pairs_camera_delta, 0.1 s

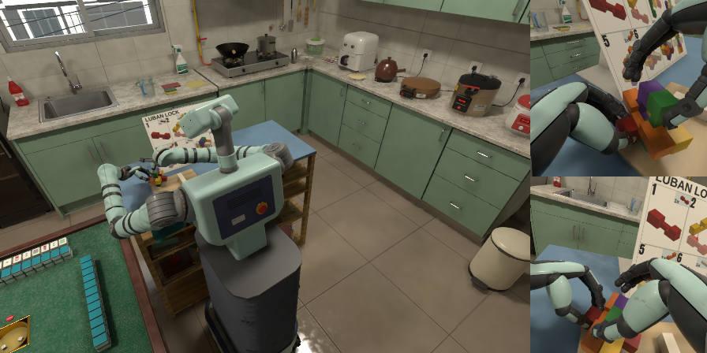R -542 -33 1383, -49 69 53, -15 -67 73, 58, tips 13 4 104, 18 74 105, 4 75 105. L -567 8 1417, 71 51 49, 10 61 -79, 16, tips 13 -23 104, 20 -51 105, 4 -52 105. Base. Camera 927, -1 -78 -62

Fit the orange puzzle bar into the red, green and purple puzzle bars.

R: position x=-1 y=+9 z=+6 rotation rx=+0.0 ry=+0.0 rz=-0.1 grip=+1 thumb thumb_x=+0 thumb_y=+0 thumb_z=+0 index index_x=+0 index_y=+0 index_z=+0 middle middle_x=+0 middle_y=+0 middle_z=+0 | L: position x=+0 y=+0 z=+0 grip=-15 thumb thumb_x=+6 thumb_y=-32 thumb_z=-15 index index_x=-3 index_y=+22 index_z=-11 middle middle_x=-1 middle_y=+10 middle_z=-4 | base forward=+0 left=+0 turn_left=+0.0
